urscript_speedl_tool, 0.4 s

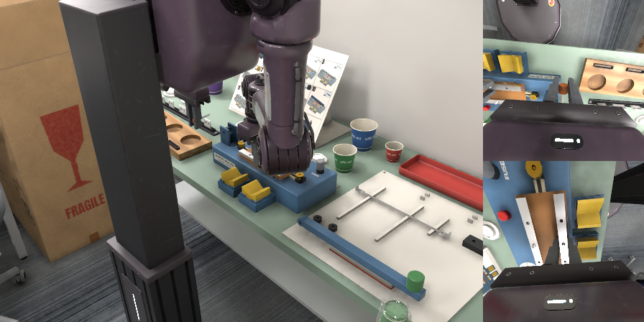R 13 693 1139, 0 100 0, -77 0 -64, 16. L -168 633 1255, 0 100 -1, -64 0 77, 17. Base. Camera 779, -3 52 85, 100 6 0

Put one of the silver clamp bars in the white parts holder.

speedl(in_tool([-0.001, 0.000, -0.021, 0.00, 0.00, 0.00]), a=5) # right
rq_move(255) # right
speedl(in_tool([0.000, 0.000, 0.000, 0.00, 0.00, 0.00]), a=5) # left
rq_move(255) # left
set_base([0.000, 0.000, 0.000])
